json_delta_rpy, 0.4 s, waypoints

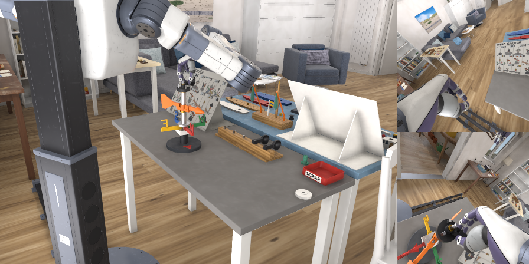R 465 -107 295, 0 1 -100, 4 100 1, 10, tips 15 34 124, 24 59 125, 6 58 125, -10 43 56, -22 42 51. L 419 402 513, 5 -13 -99, -94 -35 0, 0, tips 15 -38 125, 16 -56 126, 6 -44 74, -10 -40 66, -22 -39 59. Base. Camera -754 -812 598, 82 44 -36, 47 -88 0

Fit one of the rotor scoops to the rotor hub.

{"right": {"position": {"x": 0.0, "y": 0.0, "z": -7.0}, "grip": 0.00, "thumb": {"thumb_x": 2.0, "thumb_y": 14.0, "thumb_z": -4.3}, "index": {"index_x": -1.7, "index_y": -7.1, "index_z": -2.0}, "middle": {"middle_x": 0.0, "middle_y": -6.0, "middle_z": -2.6}, "ring": {"ring_x": -0.2, "ring_y": -0.6, "ring_z": 0.3}, "little": {"little_x": 0.7, "little_y": -0.8, "little_z": 0.9}}, "left": {"position": {"x": 0.0, "y": -0.1, "z": 0.1}, "thumb": {"thumb_x": -0.7, "thumb_y": -0.2, "thumb_z": -0.2}, "index": {"index_x": -0.2, "index_y": -0.1, "index_z": 0.0}, "middle": {"middle_x": 0.0, "middle_y": 0.0, "middle_z": 0.1}, "ring": {"ring_x": -0.1, "ring_y": -0.4, "ring_z": -0.6}, "little": {"little_x": 0.4, "little_y": 0.1, "little_z": 0.2}}}
